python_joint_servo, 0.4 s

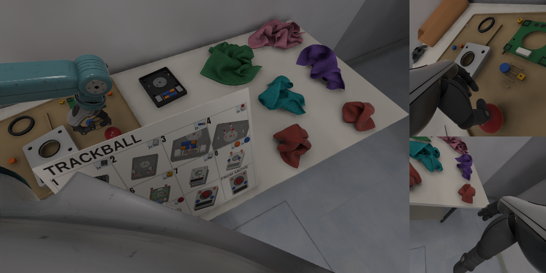R joints -7 53 27 130 54 -84 18, 392 -410 189, 0 0 -100, 100 0 0, 96, tips 15 -12 123, 21 106 124, 4 106 125. L joints 44 75 -64 117 62 -104 173, 310 440 62, 10 -8 -99, 63 -76 12, 10, tips 17 -29 107, 18 -65 108, 6 -43 74. Torso joints 329. Base. Head 20 60. Camera 123 23 568, 47 17 -87, 34 -94 0
right.servo_j([-0.117, 0.932, 0.464, 2.274, 0.941, -1.472, 0.323])
right.gripper.move(0.096)
right.move_thumb(0.015, -0.012, 0.123)
right.move_index(0.021, 0.106, 0.124)
right.move_middle(0.004, 0.106, 0.125)
left.servo_j([0.767, 1.305, -1.110, 2.047, 1.079, -1.813, 3.018])
left.gripper.move(0.010)
left.move_thumb(0.017, -0.029, 0.107)
left.move_index(0.018, -0.065, 0.108)
left.move_middle(0.006, -0.043, 0.074)
torso.move(0.329)
base.move(0.000, 0.000, 0.000)
head.move(0.349, 1.049)

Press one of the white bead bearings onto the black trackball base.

right.servo_j([-0.115, 0.934, 0.465, 2.275, 0.943, -1.475, 0.324])
left.servo_j([0.139, 1.340, -0.489, 2.126, 1.031, -1.867, 3.014])
left.gripper.move(0.009)
torso.move(0.328)
head.move(0.348, 1.051)
